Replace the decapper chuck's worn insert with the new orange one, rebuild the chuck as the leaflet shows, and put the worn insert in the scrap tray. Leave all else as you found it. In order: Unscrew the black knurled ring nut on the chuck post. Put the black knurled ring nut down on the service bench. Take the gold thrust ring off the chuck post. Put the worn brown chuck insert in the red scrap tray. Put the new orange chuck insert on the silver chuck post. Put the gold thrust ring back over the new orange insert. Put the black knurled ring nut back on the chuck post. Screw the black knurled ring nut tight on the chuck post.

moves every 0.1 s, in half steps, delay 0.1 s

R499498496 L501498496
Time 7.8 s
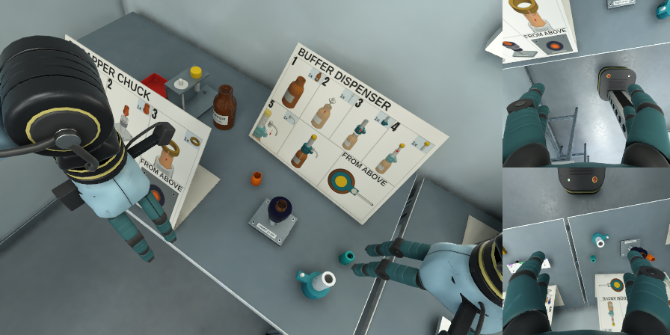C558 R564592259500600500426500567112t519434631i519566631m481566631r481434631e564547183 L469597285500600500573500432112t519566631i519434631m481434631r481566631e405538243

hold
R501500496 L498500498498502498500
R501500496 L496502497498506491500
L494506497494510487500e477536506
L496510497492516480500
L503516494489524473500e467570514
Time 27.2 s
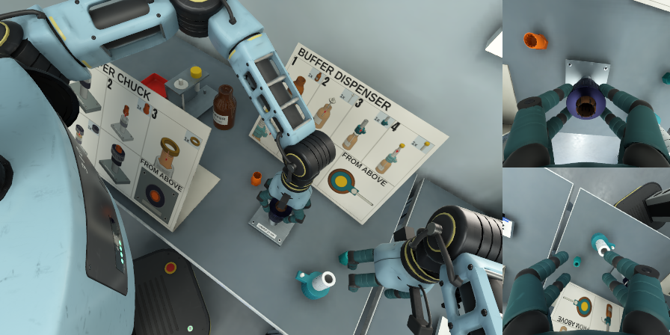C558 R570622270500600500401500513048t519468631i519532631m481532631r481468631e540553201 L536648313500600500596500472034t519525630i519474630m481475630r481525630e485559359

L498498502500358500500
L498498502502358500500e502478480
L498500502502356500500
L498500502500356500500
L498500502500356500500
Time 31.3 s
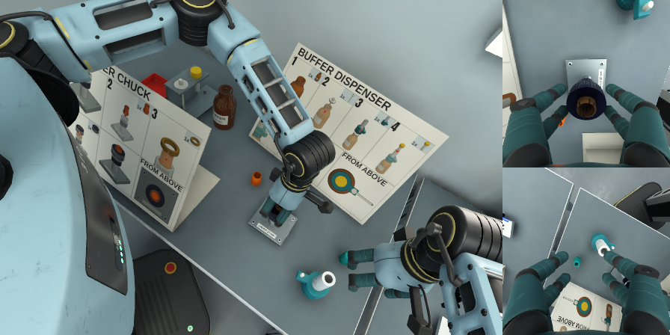C558 R569622270500600500401500513048t519468631i519532631m481532631r481468631e540553201 L536648313500600500427500432054t518535631i519465631m481466631r481535631e484567363

L496498501500638500500
L498498500500598500500
L498498500500554500500
hold
hold
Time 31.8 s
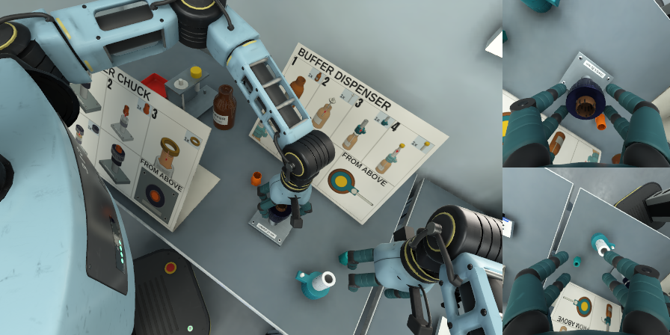C558 R569622270500600500401500513048t519468631i519532631m481532631r481468631e540553201 L536648313500600500400500500054t518535631i519465631m481466631r481535631e484567363

hold
hold
L496500501500488500500t500488500i500512501m500512500r500488500
L498500502500470500500
L496500501500432500500t500488500i500512500m500512500r500488500
L498498502500396500500t500497499i500505499m500505499r500494499
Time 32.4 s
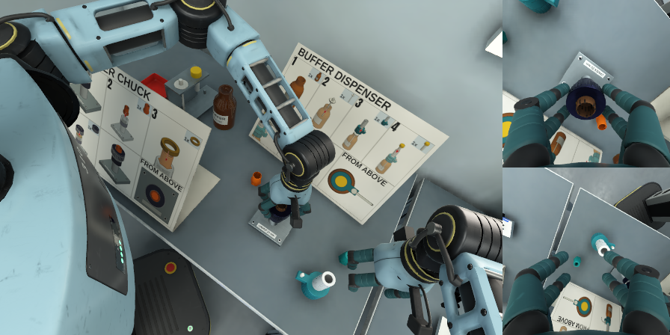C558 R569622270500600500401500513048t519468631i519532631m481532631r481468631e540553201 L536648313500600500400500491039t518527632i519472632m481473632r481527632e484567363

L495498503500368500500t500488496i500518494m500518494r500482494
L497498504500358500500t500479492i500531487m500531487r500470487
L495498503500354498500t500476490i500534484m500534484r500467484e501484494
L497498504500354498500t500478491i500533485m500533485
L498498502500354498500
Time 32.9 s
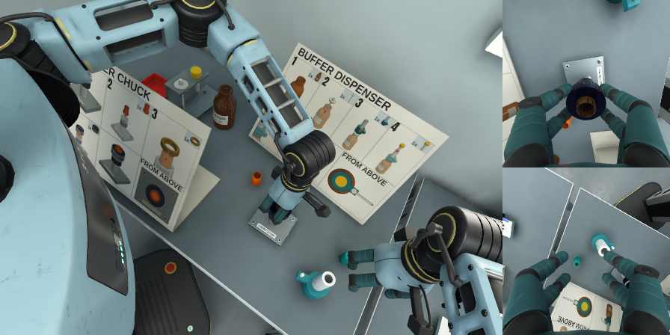C558 R570622270500600500401500513048t519468631i519532631m481532631r481468631e540553201 L536649313500600500448500414035t519525630i519474631m481475631r481524631e484565362

L498498502500354500500m500532486
L498498502500354500500t499479492e504486489
L497498504500354500500
L497496504500354500500
L497496504500354500500
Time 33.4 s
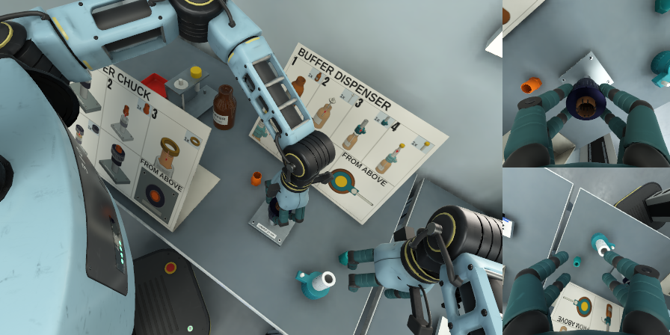C558 R570622270500600500401500513048t519468631i519532631m481532631r481468631e540553201 L536649313500600500549500413035t519525630i519474631m481475631r481524631e485562361

L497496504500354500500e503480486
L497496504502354498500
L497496504502354500500
L497496504502352500500
L497496504500352500500
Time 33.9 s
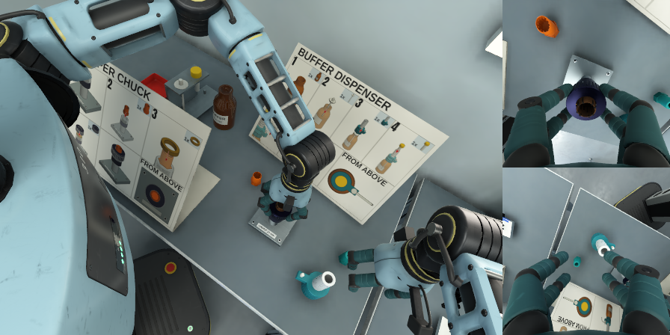C558 R570622270500600500401500513048t519468631i519532631m481532631r481468631e540553201 L536648313500600500600500500035t519525630i519474631m481475631r481524631e485558358

L495496503500354500500
L495496503500354500500e502474478
L495496503502354500500
L495496503502354500500
L495496503502354500500
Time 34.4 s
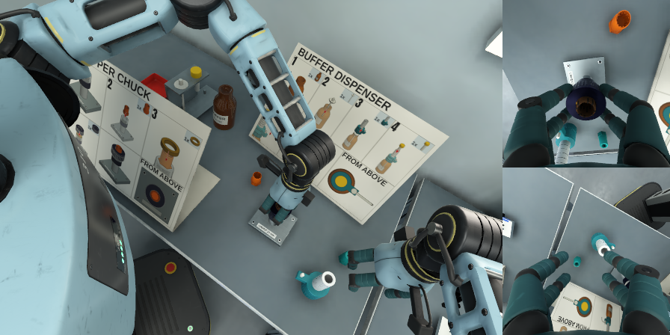C558 R570622270500600500401500513048t519468631i519532631m481532631r481468631e540553201 L536648313500600500549500587035t519525630i519474631m481475631r481524631e485552354

L495496503500354500500
L495496503500362500500
L496496501500400500500
hold
hold
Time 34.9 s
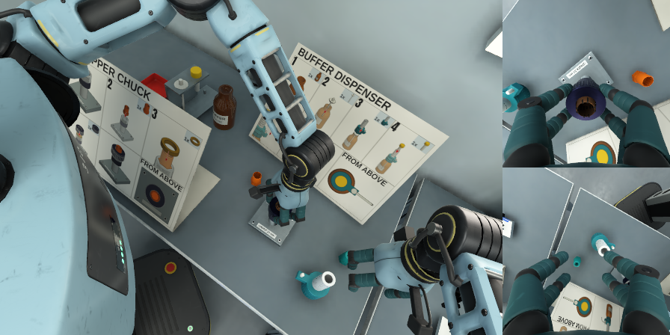C558 R570622270500600500401500513048t519468631i519532631m481532631r481468631e540553201 L536648313500600500460500592035t519525630i519474631m481475631r481524631e485548349

L496496501500496500500t499482494i501529488m501528488r501472488
Lt499486496i501523492m501522492r501478492
Li501523492m501522492r501478492
L496496501500502500500t500493499i501512497m501512497r501489497
L496498501500506500500t500499500i500501500m500501500r500499500
L496498501500512500500t500502500i500498500m500498500r500502500
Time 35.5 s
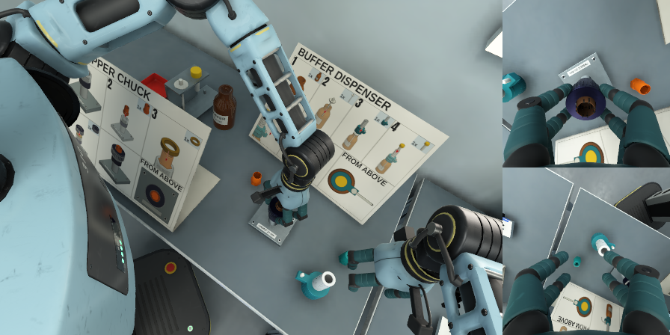C558 R570622270500600500401500513048t519468631i519532631m481532631r481468631e540553201 L536648313500600500457500590036t519525630i519473631m481474631r481525631e485548349

L496498501500518500500t500504500i500497500m500496500r500504500
L496498501500542500500t500508500i500493500m500492500r500509500
L496500501500582500500t499509500i500493500m500492500r500510500
L498500502500620500500t499506500i500495500m500492500r500507500
L498500502500640500500t499502500i500498500m500497500r500503500
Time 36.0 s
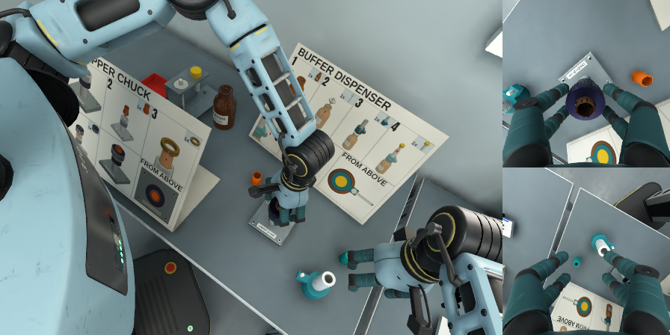C558 R569622270500600500401500513048t519468631i519532631m481532631r481468631e540553201 L536648313500600500486500599052t519534631i519466631m481466631r481533631e485550352

L498500502500646500500
L498498500500648500500m500501500
L498498500500648500500
L498498500500648500500m500501500
L496500501500648500500e499522514
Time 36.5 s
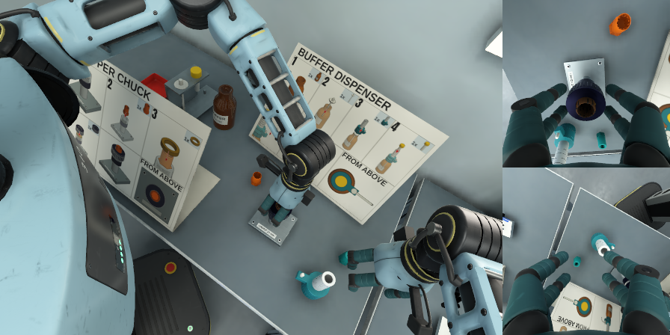C558 R569622270500600500401500513048t519468631i519532631m481532631r481468631e540553201 L536648313499600500580500560054t518535631i519465631m481464631r481535631e485556357

L496500501500648500500
L496500501498648500500
L498498502498648500500
L498498502498648498500
L498500500500648498500
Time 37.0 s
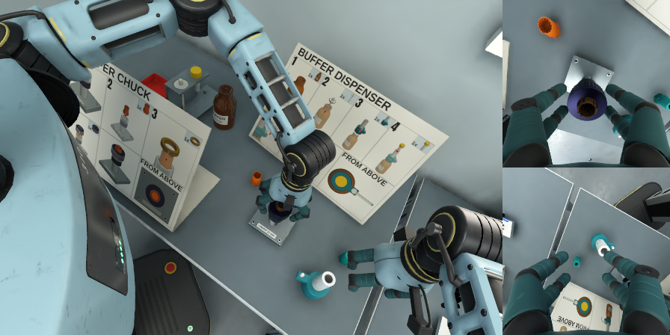C558 R570622270500600500401500513048t519468631i519532631m481532631r481468631e540553201 L536648313499600500591501459054t518535631i519465631m481465631r481535631e485561360

L498500500500648498500e501516506
L498500500500648500500
L498498502500648500500
L498498502500648500500
L496498501500648500500
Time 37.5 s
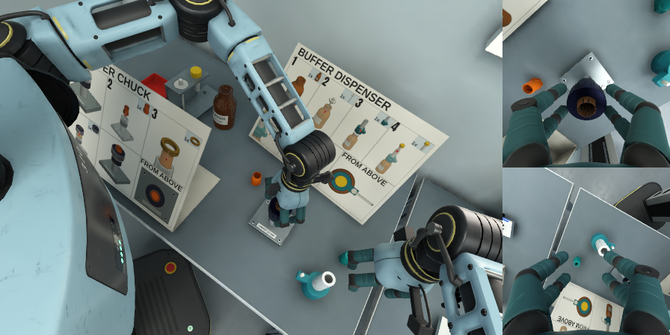C558 R570622270500600500401500513048t519468631i519532631m481532631r481468631e540553201 L536648313500600500508500400054t518535631i519465631m481465631r481535631e484564362

L496500501500648500500
L496500499498646500500e499514506
L498500500498646500500
L498500500500648500500
L498500502500648500500
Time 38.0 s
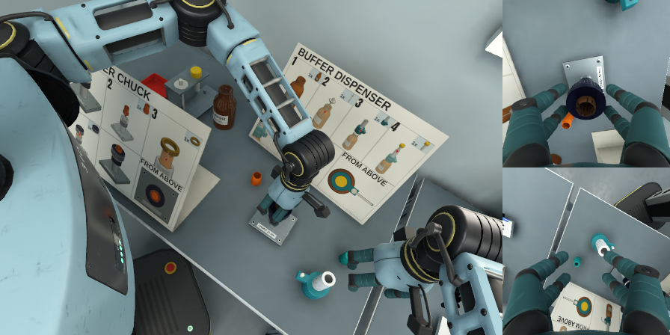C558 R569622270500600500401500513048t519468631i519532631m481532631r481468631e540553201 L536648313500600500417500445054t518535631i519465631m481465631r481535631e484567363

L498498500500622500500
L498498502500576500500
L498498500500534500500
hold
hold
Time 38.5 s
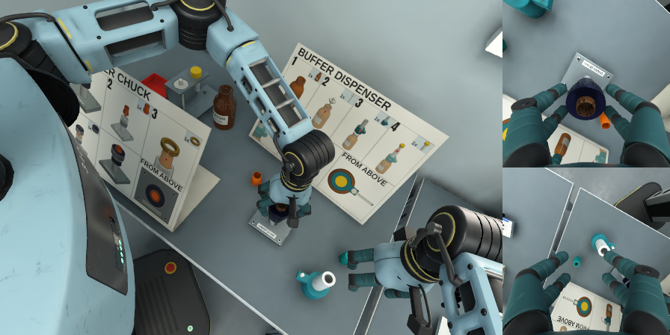C558 R569622270500600500401500513048t519468631i519532631m481532631r481468631e540553201 L536648313500600500400500508054t518535631i519465631m481465631r481535631e484568364

hold
L496500501500488500500t500494501i500506500m500506500r500494500
L496500501500470500500t500488501i500512500m500512500r500488500e503494494
L496500499500432500500t500488500i500512500m500512500r500488500
L498498500500394500500i500511500m500512500r500489500
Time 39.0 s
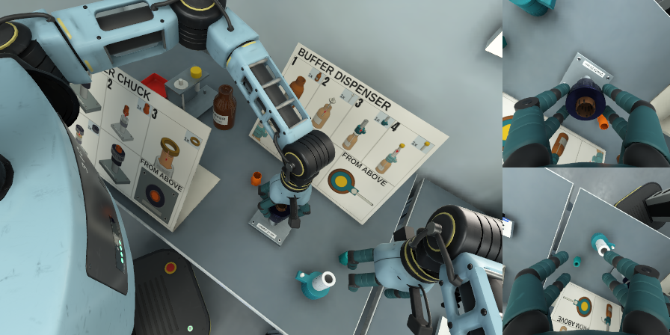C558 R570622270500600500401500513048t519468631i519532631m481532631r481468631e540553201 L536648313500600500400500493039t518527632i519472631m481471631r481527631e484568363

L498498500500366500500t500495498i500509498m500509498r500492498
L498498502500356500500t500486495i500523492m500523492r500479493
L498498502500352500500t500477491i500534484m500534484r500467485e504486491
L498496502500352498500i500534484m500535484r500467485
L496496501500352498500i500533485m500533485
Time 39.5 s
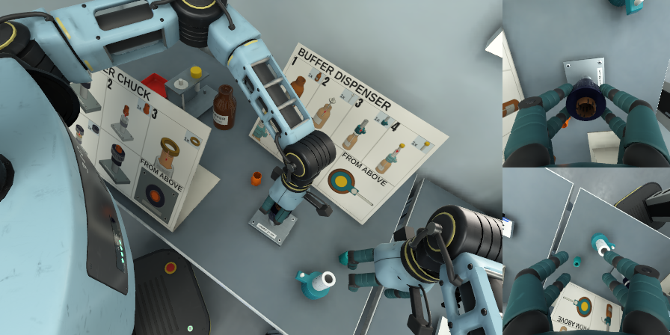C558 R570622270500600500401500513048t519468631i519532631m481532631r481468631e540553201 L536648313500600500453500412035t519525631i519474631m481474631r481525631e484565362

L496496501500352498500
L496494501500352500500
L496494501500352500500
L496494501500352500500e502480488
L496496501500352500500
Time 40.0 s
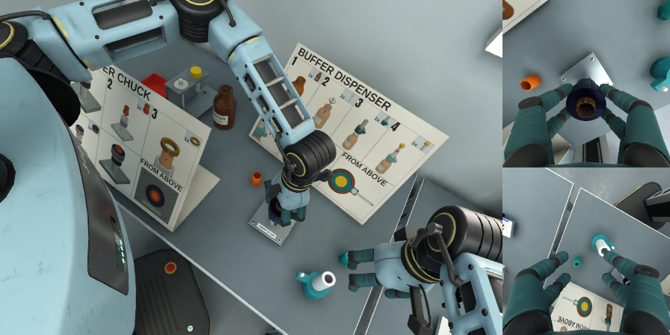C558 R570622270500600500401500513048t519468631i519532631m481532631r481468631e540553200 L536648313500600500555500416035t519525630i519474631m481474631r481525631e485562361

L496496501500352500500
L496496501502352500500
L496496499502352500500
L496496499502352500500
L496496499500352500500e501476482
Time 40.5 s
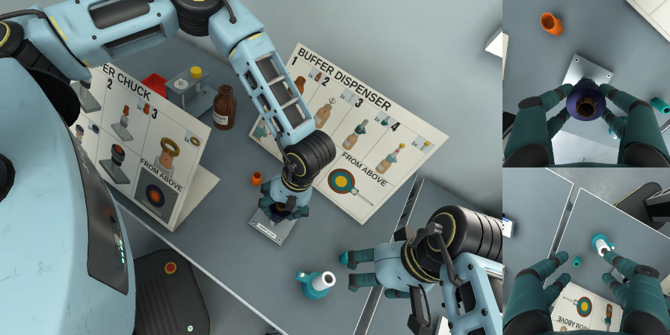C558 R570622270500600500401500513048t519468631i519532631m481532631r481468631e540553200 L536648313500600500600500508035t519525630i519474631m481474631r481525631e485558359

L496496499500352500500
L496496499500352500500
L496496499500352500500
L496494499500352500500
L496494499500352500500
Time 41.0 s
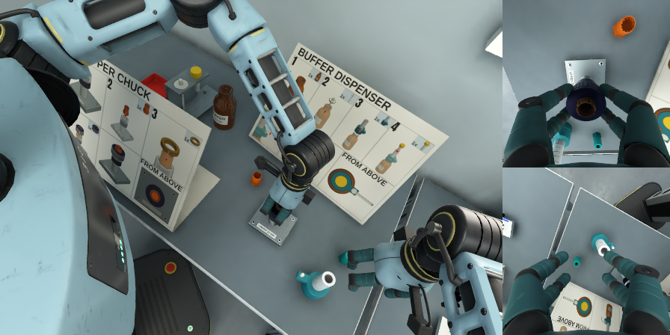C558 R570622270500600500401500513048t519468631i519532631m481532631r481468631e540553201 L536648313500600500541500591034t519525630i519475631m481474631r481526631e485553354

L496494499500352500500
L496496499500360500500
L498496500500400500500
L498496500500446500500
hold
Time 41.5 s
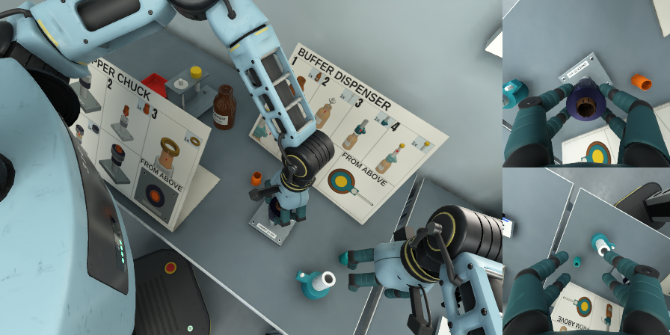C558 R570622270500600500401500513048t519468631i519532631m481532631r481468631e540553200 L536648313500600500459500591034t519525630i519475631m481474631r481526631e485548350

hold
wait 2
L498494500500504500500t500489497i500517494m500518494r500482494
L498494500500508500500t499500500i500501500m500499500r500499500
L498494500500514500500t500502500i500498500m500498500r500502500
L498494500500526500500t500504500i500496500m500496500r500504500
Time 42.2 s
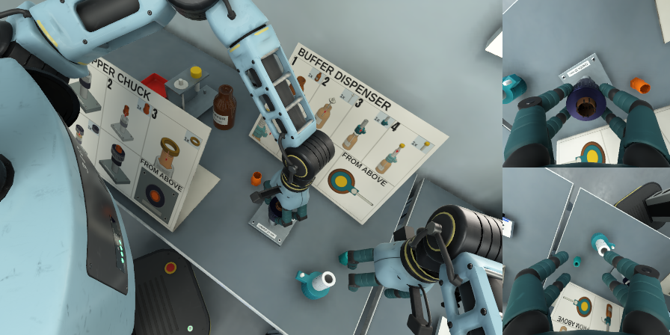C558 R570622270500600500401500513048t519468631i519532631m481532631r481468631e540553201 L536648313500600500459500591037t519527631i519473631m481473631r481527631e485548350

L498496500500564500500t500507500i500492500m500492500r500508500
L498500500500604500500t500508500i500492500r500508500
L498500502500636500500t499506500i500495500m500495500r500506499
L498500502500648500500t499502500r500502500
L498500502500652500500
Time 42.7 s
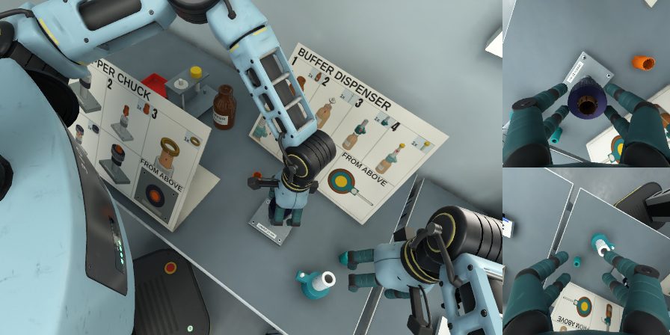C558 R570622270500600500401500513048t519468631i519532631m481532631r481468631e540553201 L536647313500600500519500598054t519535631i519465631m481465631r481536631e485552354

L496500501500652500500r500499500e501526518
L496500499500652500500
L496500499500652500500
L496500499500652500500
L498498502500652500500
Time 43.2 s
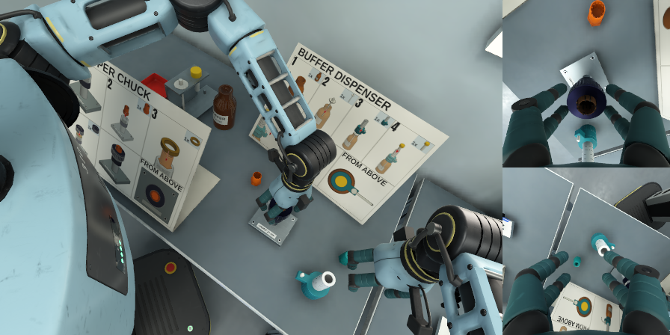C558 R569622270500600500401500513048t519468631i519532631m481532631r481468631e540553201 L536648313500600500596500528053t518535631i519465631m481465631r481535631e485558358

L498498502500652500500
L498498502500652500500e498516512
L498500502500652500500
L496500501498652500500
L496500499498652500500
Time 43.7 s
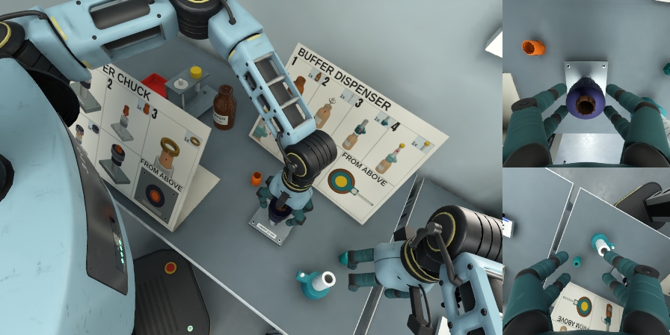C558 R569622270500600500401500513048t519468631i519532631m481532631r481468631e540553201 L536648313499600501568501427053t518535631i519465631m481465631r481535631e485562360

L496498499498652500500
L496498501500652498500
L496498501500652498500e499512506
L498500502500650500500
L498500502500650500500
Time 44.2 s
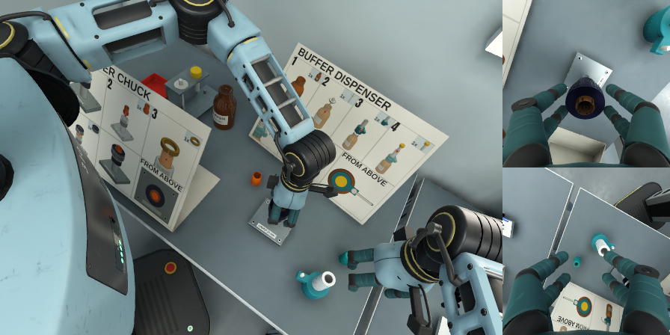C558 R569622270500600500401500513048t519468631i519532631m481532631r481468631e540553201 L536648313500600500466501406053t518535631i519465631m481465631r481535631e484565362

L500500502500652500500
L498498502500652500500
L498498502500652500500e499510504
L496500501500644500500
L498500502500604500500
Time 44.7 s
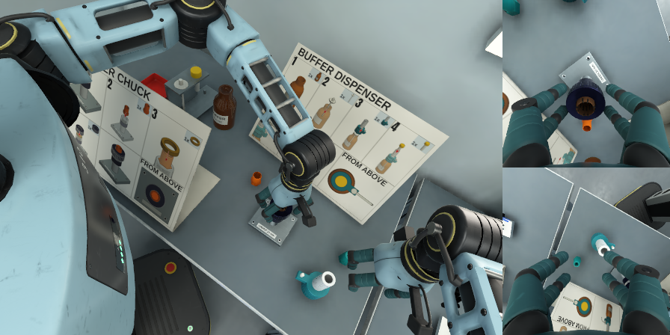C558 R570622270500600500401500513048t519468631i519532631m481532631r481468631e540553201 L536648313500600500401500487053t518535631i519465631m481465631r481535631e484567364

hold
hold
hold
hold
L498498502500488500500t500494500i500506500m500506500r500494500
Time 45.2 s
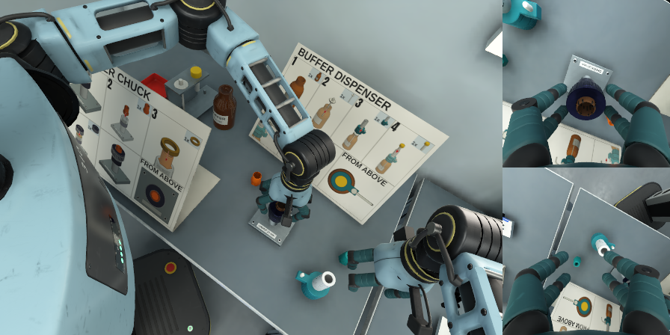C558 R570622270500600500401500513048t519468631i519532631m481532631r481468631e540553201 L536648313500600500402500522053t518535631i519465631m481465631r481535631e484568364

L498498502500472500500t500488500i500512500m500512500r500488500
L497498504500430500500t500488500i500512500m500512500r500488500
L497498504500392500500
L497498504500364500500t500493498i500511497m500512497r500490497e501488496
L498498502500352500500t500485494i500525490m500525490r500477491
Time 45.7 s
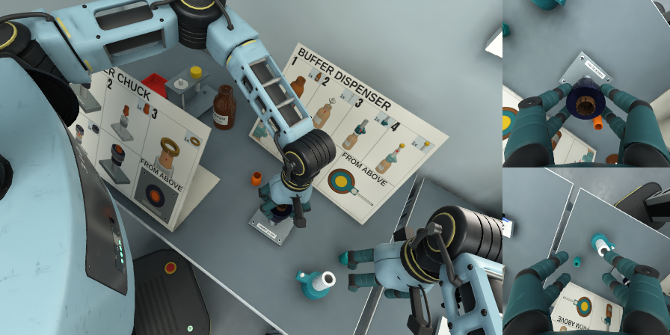C558 R569622270500600500401500513048t519468631i519532631m481532631r481468631e540553201 L536647313500600500405500470038t518526631i519473632m481473632r481526631e484567364

L497498504500348500500t500478491i500535484m500535484r500467485
L495496503500348498500i500533485m500533485r500468486
L496496501500348498500m500531486
L496496501500348498500e502480490
L496496501500348500500
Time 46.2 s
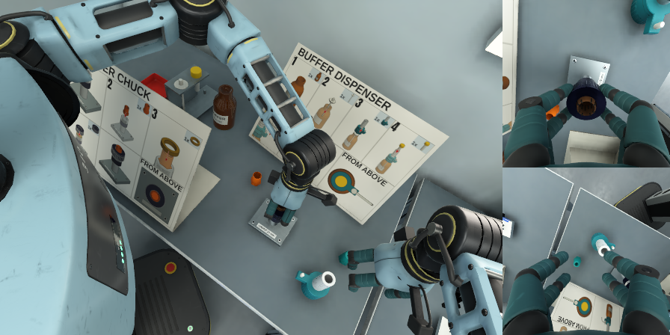C558 R570622270500600500401500513048t519468631i519532631m481532631r481468631e540553201 L536648313500600500483500401034t519525630i519475631m481475630r481525631e484565363

L496494501500348500500
L498494502500348500500
L498494502500348500500
L497494504500348500500
L497494504502348500500e503480486
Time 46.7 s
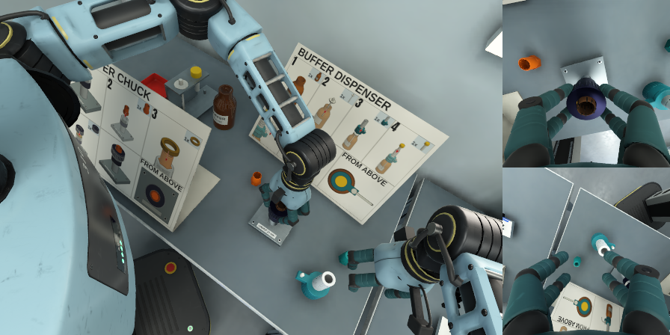C558 R570622270500600500401500513048t519468631i519532631m481532631r481468631e540553201 L536648313500600500580500440034t519525630i519475631m481475630r481525631e484561361

L497494504502348500500
L497494504502348500500
L497494504500348500500
L497492504500348500500e502472480
L495492503500348500500
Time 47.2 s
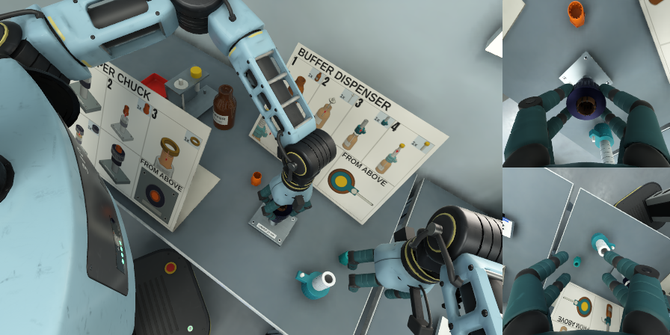C558 R570622270500600500401500513048t519468631i519532631m481532631r481468631e540553201 L536648313500600499590500544034t519525630i519475631m481475630r481525631e485557358

L495492503502348500500
L495492503502348500500
L495492503500348500500
R496498501 L496492501500348500500
L496492501500356500500
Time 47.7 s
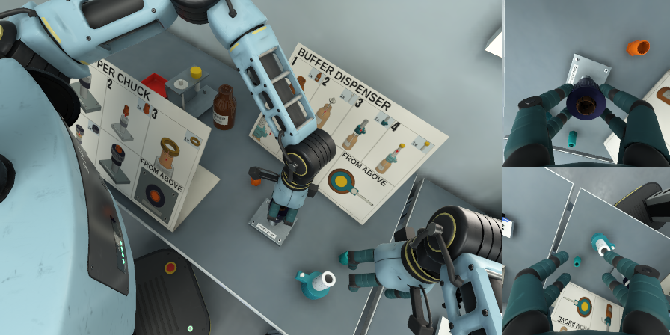C558 R569622270500600500401500513048t519468631i519532631m481532631r481468631e540553201 L536647313500600500502500600034t519525630i519475631m481475630r481525631e485550353

L498496502500396500500
L500498502500444500500
hold
hold
Lt499486496i501524491m501523492r501477491
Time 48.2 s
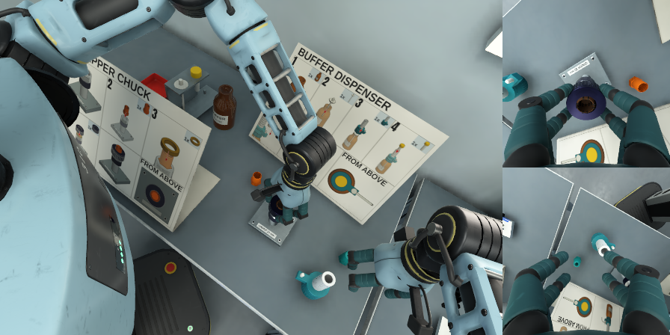C558 R570622270500600500401500513048t519468631i519532631m481532631r481468631e540553201 L536646313500600500457500590034t519525630i519475631m481475630r481525631e485548351

L496498499500500500500t499487497i501522492m501521493r501479492
Li501522491m501521492r501479492
Lt499487496i501522492m501521492r501478492
L498496502
L498482502
L496462501
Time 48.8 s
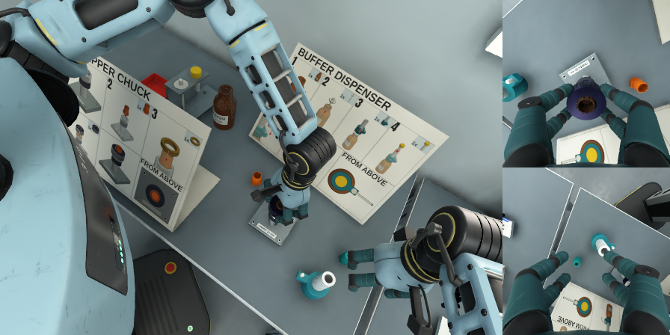C558 R570622270500600500401500513048t519468631i519532631m481532631r481468631e540553201 L536646313500600500457500590035t519526630i519475631m481475630r481525631e485547350

L494438499500502500500i501522492m501521493r501478492
L487422493500508500500
L460434476500530500500t499484495i501525490m501525491r501475490
L429458454500554500500t499482494i501529488m501528489r501471488
L404498439500572500500t499479493i501532486m501531487r501468486
